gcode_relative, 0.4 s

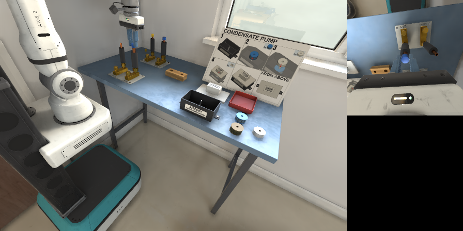R 411 -32 977, 0 0 -100, 0 100 0, 21. Camera -177 -624 1222, 67 36 -64, 54 -84 9

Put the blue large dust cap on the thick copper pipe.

G91 G1 X-0.9 Y-1.0 Z-3.5 A0.0 B0.0 C0.0 S18.6
